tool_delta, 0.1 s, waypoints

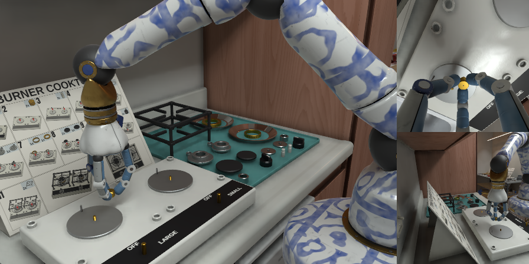R -185 373 647, 0 100 0, 81 0 -58, 13, tips 0 -13 146, 13 7 147, -13 7 146. Base. Camera 472, -1 36 93, 100 2 0

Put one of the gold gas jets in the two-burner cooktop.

R462497506500500490487t500504498i493496496m507496496
